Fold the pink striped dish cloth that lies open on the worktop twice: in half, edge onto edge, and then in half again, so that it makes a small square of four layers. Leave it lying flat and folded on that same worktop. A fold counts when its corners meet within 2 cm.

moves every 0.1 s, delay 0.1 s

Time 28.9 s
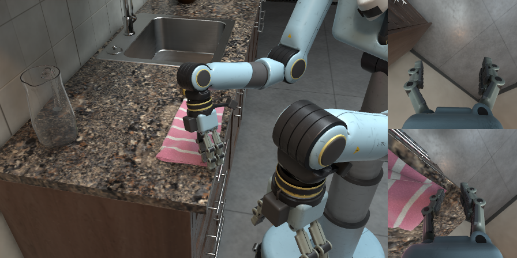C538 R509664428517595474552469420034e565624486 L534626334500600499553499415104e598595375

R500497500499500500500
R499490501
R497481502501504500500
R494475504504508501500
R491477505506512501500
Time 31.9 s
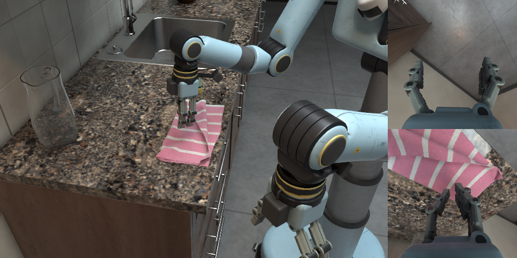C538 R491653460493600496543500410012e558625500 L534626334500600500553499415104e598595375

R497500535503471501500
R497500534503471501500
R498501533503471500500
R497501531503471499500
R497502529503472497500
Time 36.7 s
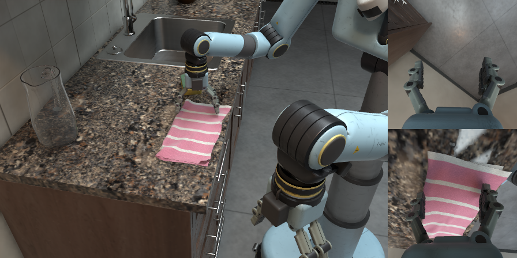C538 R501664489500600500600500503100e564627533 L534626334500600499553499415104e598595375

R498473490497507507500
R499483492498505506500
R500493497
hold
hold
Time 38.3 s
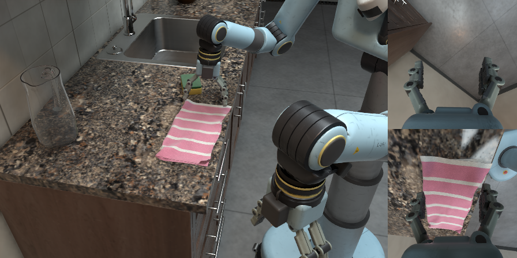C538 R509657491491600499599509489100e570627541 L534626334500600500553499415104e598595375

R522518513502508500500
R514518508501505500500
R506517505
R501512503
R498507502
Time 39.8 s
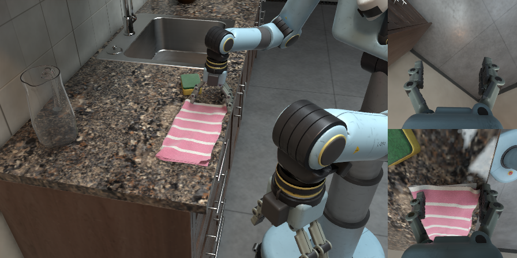C538 R512668500490599502597510479100e577626550 L534626334500600499553499415104e598595375

hold
R504499499
R508498498
R509495498
R506492499499500500500
R500489500493500500500
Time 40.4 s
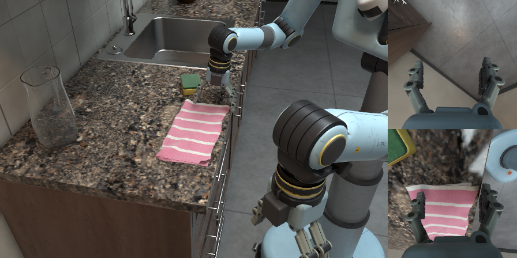C538 R515666499490599502597510478100e578626550 L534626334500600499553499415104e598595375

R495489502486499500500
R490491505481499501500
R487494506480499501500
R488497505479499500500
R490499503481499500500
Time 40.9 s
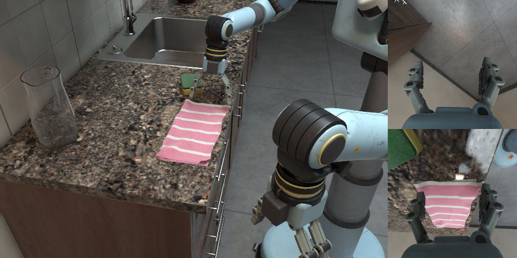C538 R511662501489597477597506478100e571610571 L534626334500600499553499415104e598595375

R494500502487499500500
hold
R499499500498500501500
hold
hold
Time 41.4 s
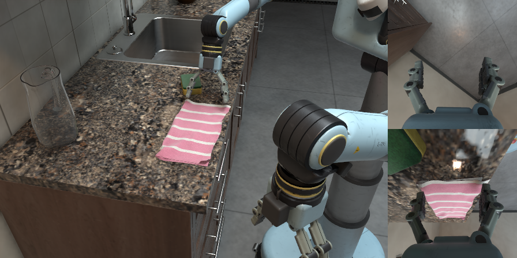C538 R509662501489592462598503478100e567596582 L534626334500600499553499415104e598595375

hold
R501502498500494498477
R501504495500488497500
R500506495499490496500
R500507498499496495500
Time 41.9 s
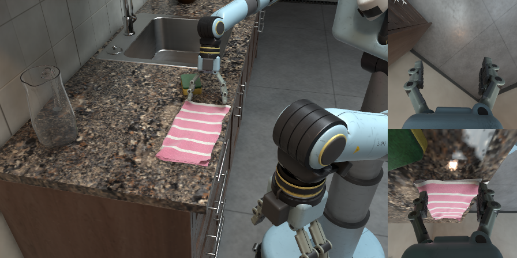C538 R509664500495592462599500488087e567599579 L534626334500600499553499415104e598595375

R500509500
R500508500500500498500
R501505500
R501502500
hold
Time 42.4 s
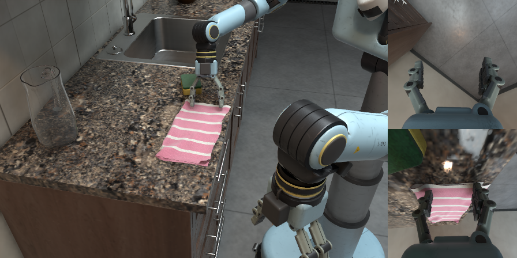C538 R509667500500592461599495490077e567604575 L534626334500600499553499415104e598595375

hold
R500503500
R500504499
hold
R500504500
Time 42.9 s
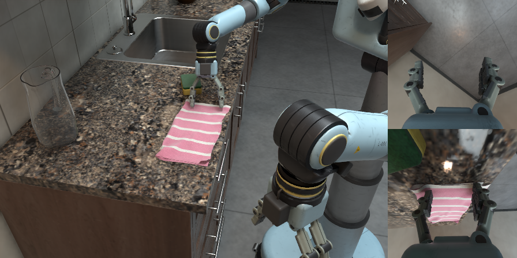C538 R509667499500592461599495490077e568605575 L534626334500600499553499415104e598595375

hold
hold
R497505500500500500523
R495506500
hold
hold
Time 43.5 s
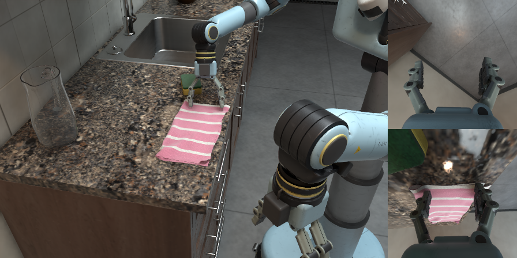C538 R508667499500592461599496490090e568606574 L534626334500600499553499415104e598595375

hold
hold
R500501500
hold
hold
R500492501
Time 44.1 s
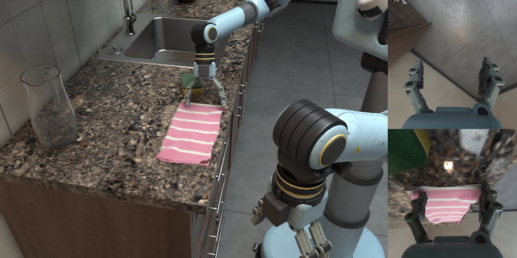C538 R507668499500592461599496490100e568607573 L534626334500600499553499415104e598595375

R501484501
R500485501
hold
hold
hold
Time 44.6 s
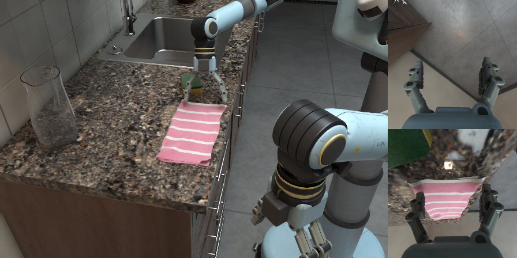C538 R507663500500592461599496489101e566602576 L534626334500600499553499415104e598595375

R510498498505500502478
R519497496511500504500
R522498494516499505500
R519500495518499505500
R512503497519500506500
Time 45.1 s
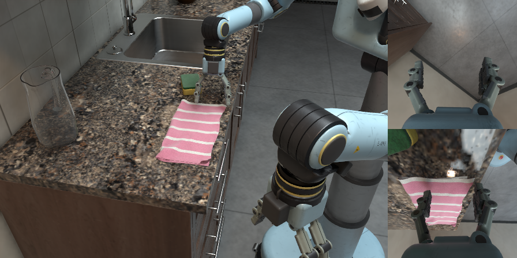C538 R514663498495597476599502490079e570608572 L534626334500600499553499415104e598595375

R508506500518500505500
R503508500513500503500
R500510500507500501500
R495507501
R492503501
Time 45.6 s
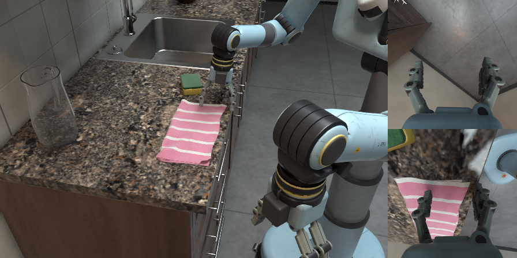C538 R516667498490599497599510492079e579624554 L534626334500600499553499415104e598595375

R489500501501500500500
R490500501
R492498500499500500500
R494496500498500501500
R493497501498500501500
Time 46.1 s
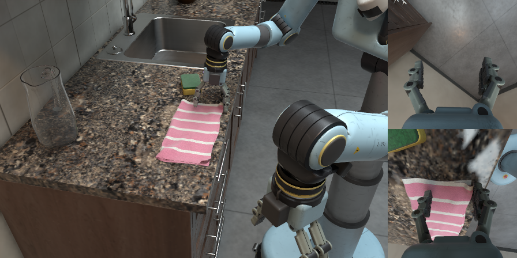C538 R511666498490599497599510492079e576624552 L534626334500600499553499415104e598595375

R491499502498500500500
R489499501498500500500
R489499501
R493499501
hold
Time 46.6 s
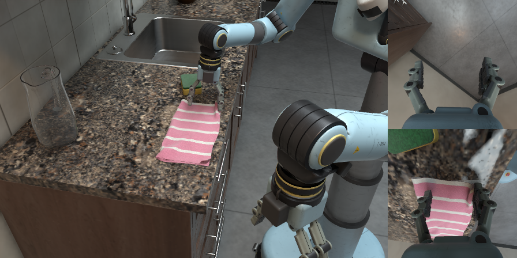C538 R506666499490599494599510491079e572622554 L534626334500600499553499415104e598595375

hold
R500500500
hold
R500501500500500498500
R500502500502500494500
R500505500503500493500
R499507499503500494500
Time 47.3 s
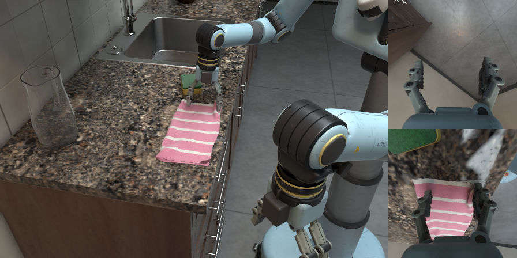C538 R506666499493600495599507491079e570623553 L534626334500600499553499415104e598595375

R500507500
hold
R500503500500500500500
hold
hold
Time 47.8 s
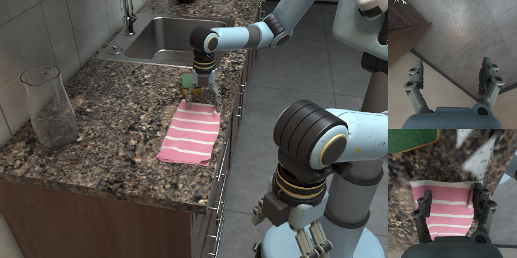C538 R506668499499600498600501492080e569624548 L534626334500600499553499415104e598595375

R499504501500500500521
R499505501
hold
R500503500
hold
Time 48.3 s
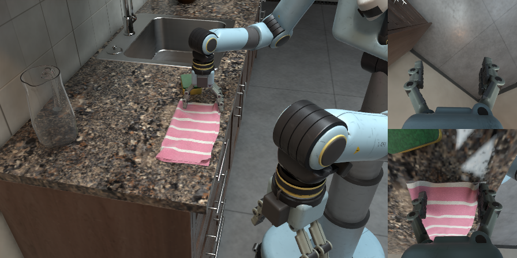C538 R505669499499600499600501492101e569624548 L534626334500600499553499415104e598595375

hold
hold
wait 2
R500495500
R500489500500501500500
R500478498500504500500
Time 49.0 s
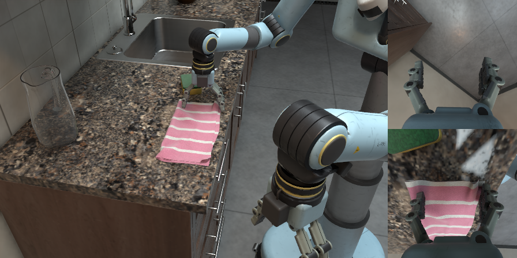C538 R505667499499600498600501491101e568624548 L534626334500600499553499415104e598595375

R500471496501507500500
R499468490500509502500
R499471485500510503500
R500482488500507502500
R500493495
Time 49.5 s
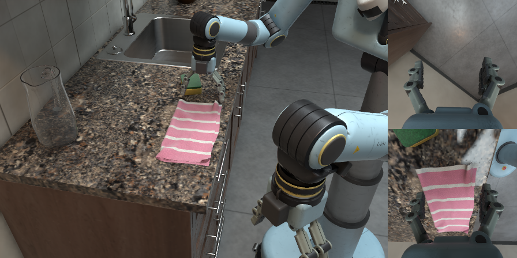C538 R505654494496600499598504478101e564623546 L534626334500600499553499415104e598595375

hold
hold
R501500500
hold
hold
R501500500
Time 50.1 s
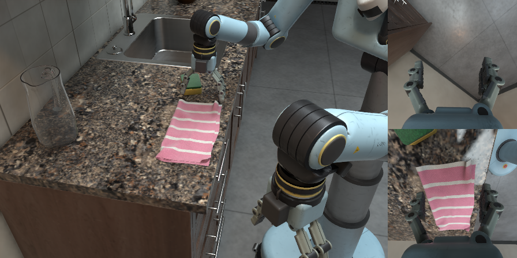C538 R505654494496600499597504477101e564624544 L534626334500600499553499415104e598595375

hold
R501499500
hold
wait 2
R506503506501499501460
R511506512501497503460
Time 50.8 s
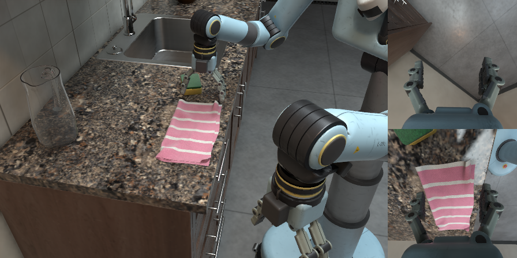C538 R505654494496600499597504478101e564624544 L534626334500600499553499415104e598595375

R513510516501496504460
R511512515501496505460
R509516511502496505460
R506518507502496505472
R505516503501497503500
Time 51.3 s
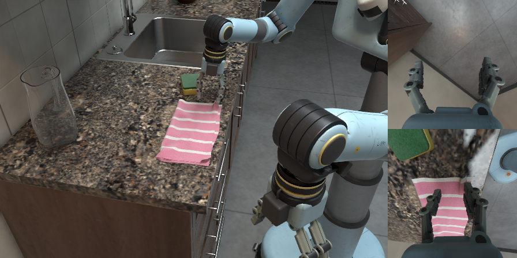C538 R511660500488599501598512484039e572623553 L534626334500600499553499415104e598595375

R505512501
R506509499
R506508499
hold
R502501500
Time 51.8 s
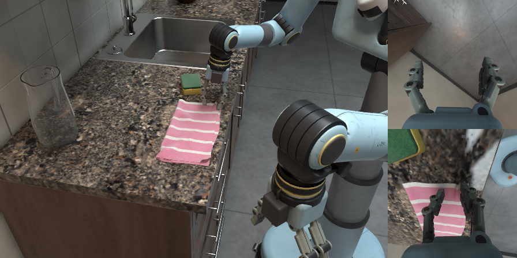C538 R513666500487599502598514486033e578625553 L534626334500600499553499415104e598595375

R501494500
R501489499500501500500
R500483495500507500500
R498482490500514500500
R497483485499518501500
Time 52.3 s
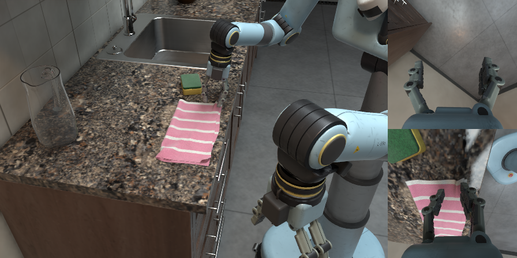C538 R513660499487599503596514477033e576625550 L534626334500600499553499415104e598595375

R497486481498519502500
R497489479497519504500
R496491477496519505500
R495494475496519505500
R494495472495519504500
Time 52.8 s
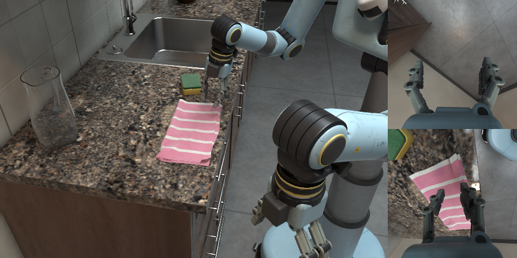C538 R511655488481598502582517446033e578631533 L534626334500600499553499415104e598595375

R494496469495519503500
R494497468495519502500
R494498467495519501500
R494499467495519500500
R494501467496518498500
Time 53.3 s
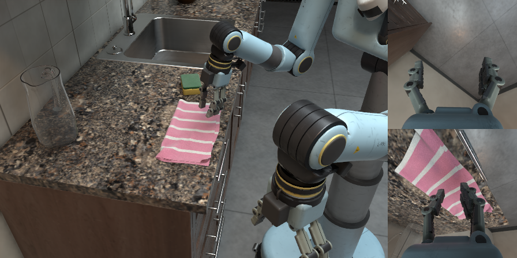C538 R508654473479598501562514423033e579634515 L534626334500600499553499415104e598595375

R493502466497518495500
R493503466498519494500
R493504467498519495500
R495506469499519495500
R495506471500518494500
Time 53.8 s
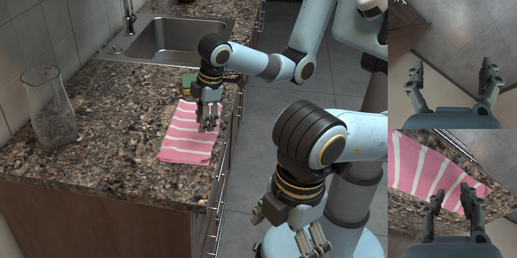C538 R504656456488599502534506406033e575630495 L534626334500600499553499415104e598595375

R495507472501518494500
R495508474502519494500
R496509477501519495500
R497509480500518497500
R500512487499512499500
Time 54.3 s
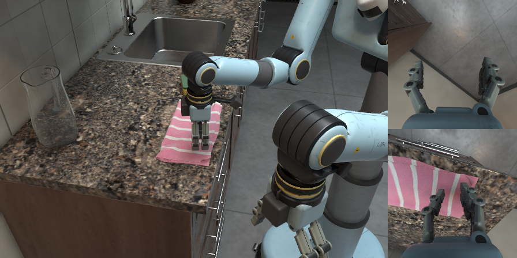C538 R502660443500600507502507400033e567623483 L534626334500600499553499415104e598595375

R502514492
R504513496
R504510496
R502506498
R501503499
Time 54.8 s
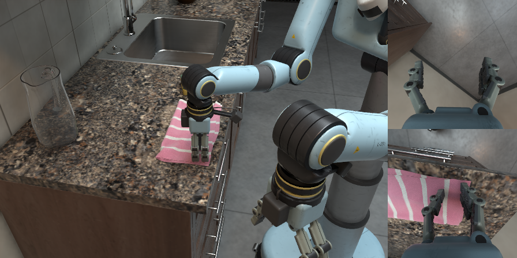C538 R503666439501600506495506400033e567622481 L534626334500600499553499415104e598595375

hold
R500499501
R500494501
R499488500
R493477499499503500500
R485471499498506501500
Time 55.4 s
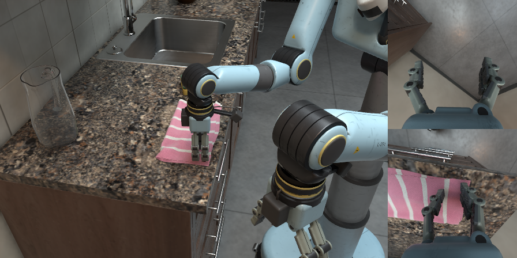C538 R502664439501600506495506400033e567622480 L534626334500600499553499415104e598595375

R477476499496509501500
R476488499496509500500
R483496500497507500500
hold
hold
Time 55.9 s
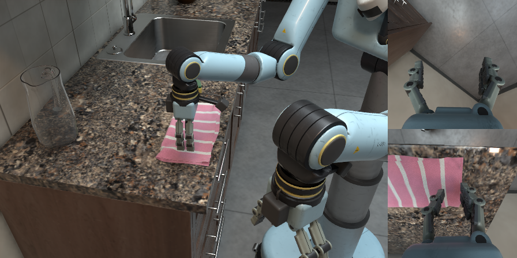C538 R493655439500600501482501402033e558618481 L534626334500600499553499415104e598595375

hold
hold
R500509500
R500517501
R500523501
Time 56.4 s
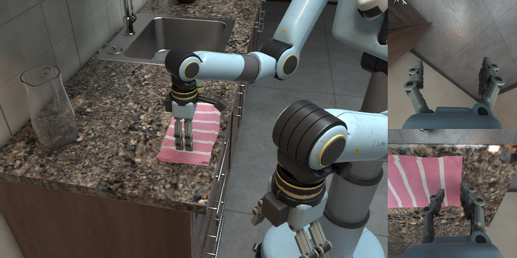C538 R493656439500600500482500402033e558619482 L534626334500600499553499415104e598595375

R500521501
R501518501
R501514501
R500508500
hold
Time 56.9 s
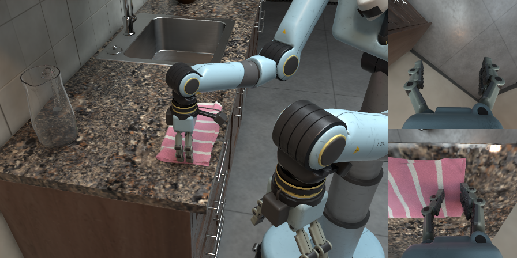C538 R493667439500600500482500402033e559620483 L534626334500600499553499415104e598595375

hold
hold
R501501507500500500490
R502501512500500500490
R502501511500500500490
R501501505500500500490
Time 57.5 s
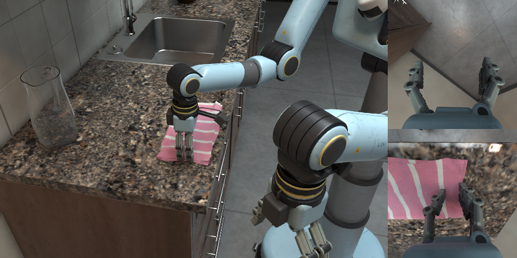C538 R493667442500600500482500402023e560621486 L534626334500600500553499415104e598595375

R501501501500500500490
R501501500500500500492
R501500500500500499494
hold
hold
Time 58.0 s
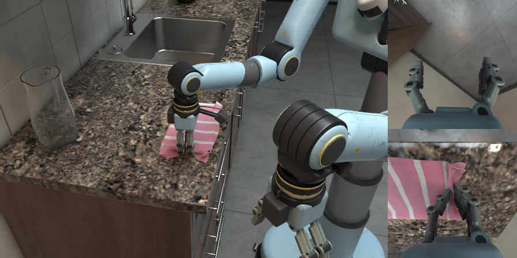C538 R493667442500600500482500402005e560621486 L534626334500600499553499415104e598595375

R501491503500500501500
R501481506
R502471512499500502490
R503467518498500503500
R505468526495500507500
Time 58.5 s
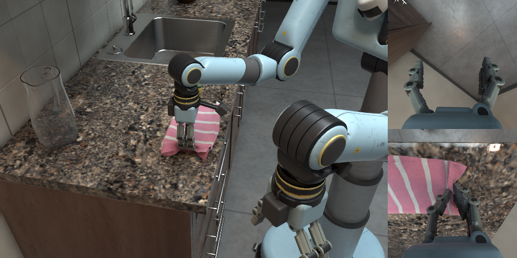C538 R494661444498600499482499402004e560622487 L534626334500600500553499415104e598595375

R506472532494500510500
R509480539495500510500
R508487540497500508500
R505494528
R502498511500500501500
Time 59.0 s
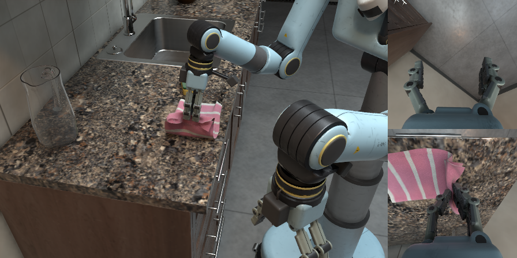C538 R497648461483598491483488402004e566629504 L534626334500600500553499415104e598595375

hold
hold
hold
hold
R500500501
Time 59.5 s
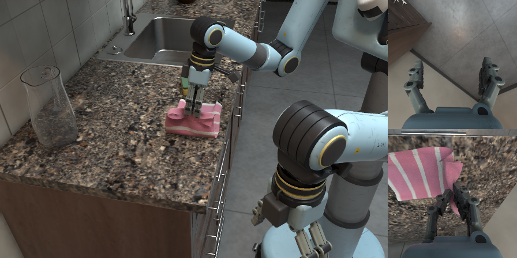C538 R498648463482598491483488402004e566630507 L534626334500600500553499415104e598595375

R499500502
hold
hold
hold
hold
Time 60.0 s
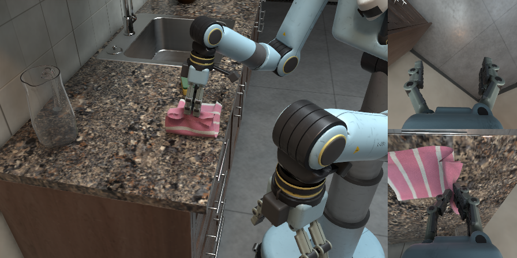C538 R497648464483598491483488402004e566630508 L534626334500600499553499415104e598595375

R504502518501500500500
R507506535502500500500
R508511545503500497500
R507515543504500493500
R506520540505500490500
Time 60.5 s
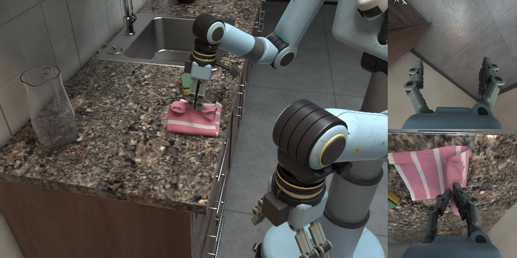C538 R500651477485599494483491402004e567630521 L534626334500600499553499415104e598595375

R506523537505500490500
R506522533504500491500
R505521529502500493500
R504517522
R503514516
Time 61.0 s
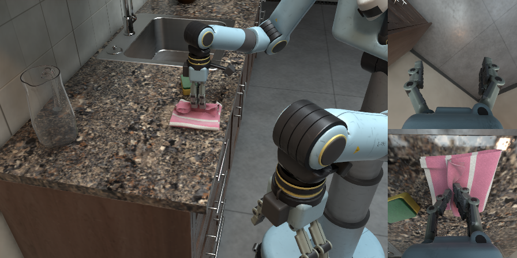C538 R502662494500600500482500402004e564626539 L534626334500600499553499415104e598595375

R502507508
hold
R500499500501500500500
hold
hold
